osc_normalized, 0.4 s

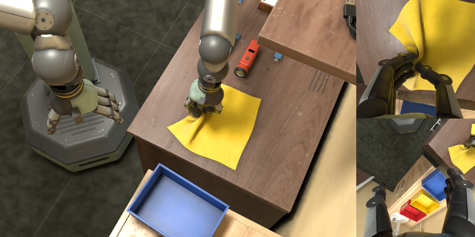R 550 104 1101, 0 0 -100, 0 100 0, 126, tips 0 -75 145, 23 74 147, 0 74 147, -23 74 147. L 486 416 844, -3 -4 -100, 65 76 -5, 4, tips 0 8 142, 23 -9 145, 0 -14 146, -23 -9 145. Camera 975 189 1927, -40 12 -91, 30 96 0

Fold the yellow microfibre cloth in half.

[0.000, 0.000, 0.000, 0.000, 0.000, 0.000, -1.00, 0.000, 0.000, 0.000, 0.000, 0.000, 0.000, 0.000, 0.000, 0.000, 0.000, 0.000, 0.000, 0.155, 0.172, -0.002, -0.027, 0.023, 0.000, 1.00, 0.000, -0.012, -0.003, 0.000, 0.010, -0.005, 0.000, 0.006, 0.001, 0.000, 0.007, 0.006]
